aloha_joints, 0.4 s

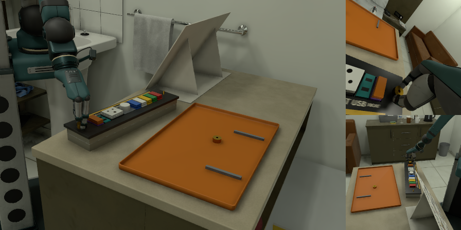R joints 89 18 131 -5 0, 82 -471 66, 0 0 -100, 2 -100 0, 9, tips 16 30 124, 16 64 126, 6 44 70. Torso joints 559. Base. Camera -97 -1274 475, 44 79 -43, 89 -46 6
[1.555, 0.306, 2.279, -0.092, -0.003, 0.10, 0.016, 0.030, 0.124, 0.016, 0.064, 0.126, 0.006, 0.044, 0.070, 0.559, 0.000, 0.000, 0.000]

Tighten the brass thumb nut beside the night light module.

[1.555, 0.306, 2.278, -0.091, -0.003, 0.15, 0.010, 0.027, 0.124, 0.022, 0.067, 0.125, 0.006, 0.044, 0.069, 0.559, 0.000, 0.000, 0.000]
